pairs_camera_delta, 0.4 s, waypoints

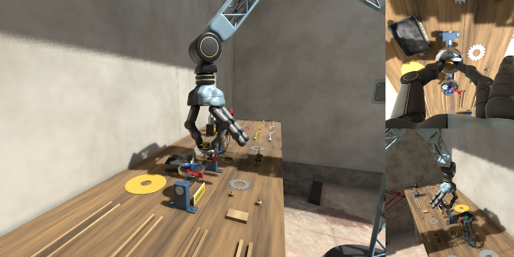R 45 36 625, 4 98 21, 89 7 -46, 30, tips 0 -26 176, 30 120 161, 0 27 178, -30 124 158. Camera 303, -3 -98 -21

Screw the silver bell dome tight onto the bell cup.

position x=+0 y=+2 z=+1 rotation rx=+0.7 ry=+20.2 rz=+4.2 grip=-22 thumb thumb_x=+0 thumb_y=+5 thumb_z=-2 index index_x=+0 index_y=+1 index_z=-1 middle middle_x=+0 middle_y=-11 middle_z=-3 ring ring_x=+0 ring_y=-4 ring_z=+4
